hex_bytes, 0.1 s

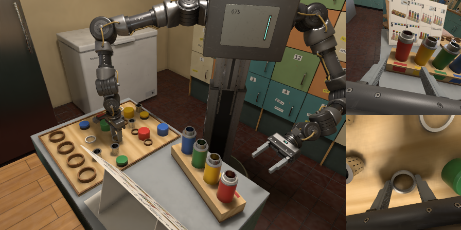R -256 768 902, 0 100 0, -68 0 73, 50. L 352 619 606, -82 37 -43, -46 0 89, 74. Base. Camera 1550, 2 57 82, 100 -3 0

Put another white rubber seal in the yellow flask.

8028007F7809805800A2980080080080080080053C800800800
